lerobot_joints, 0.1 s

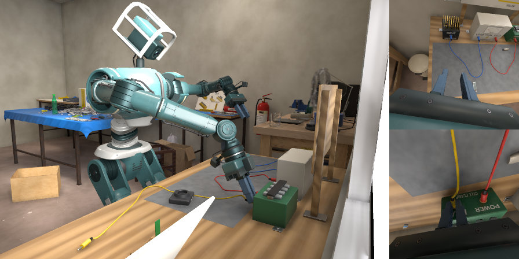R joints 91 32 -113 70 -104 50 49, 659 -230 49, 47 -2 -88, 2 100 -1, 9. L joints 109 94 -98 134 -102 62 28, 414 326 216, 62 -17 -77, -27 -96 0, 30. Torso joints 359. Base. Camera 903 -958 375, -51 84 -17, 85 52 2
{"right_j1.pos": 91.3, "right_j2.pos": 32.0, "right_j3.pos": -112.6, "right_j4.pos": 70.1, "right_j5.pos": -103.8, "right_j6.pos": 49.6, "right_j7.pos": 48.9, "right_grip.pos": 8, "left_j1.pos": 108.7, "left_j2.pos": 94.2, "left_j3.pos": -98.3, "left_j4.pos": 134.4, "left_j5.pos": -101.7, "left_j6.pos": 62.4, "left_j7.pos": 28.5, "left_grip.pos": 27, "t1.pos": 358.7, "forward.pos": 0.0, "left.pos": 0.0, "turn_left.pos": 0.0}

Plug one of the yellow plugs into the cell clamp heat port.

{"right_j1.pos": 91.3, "right_j2.pos": 32.2, "right_j3.pos": -112.7, "right_j4.pos": 70.6, "right_j5.pos": -104.1, "right_j6.pos": 49.5, "right_j7.pos": 49.2, "right_grip.pos": 0, "left_j1.pos": 108.7, "left_j2.pos": 94.2, "left_j3.pos": -98.3, "left_j4.pos": 134.4, "left_j5.pos": -101.7, "left_j6.pos": 62.4, "left_j7.pos": 28.5, "left_grip.pos": 27, "t1.pos": 358.6, "forward.pos": -0.1, "left.pos": 0.0, "turn_left.pos": 0.0}
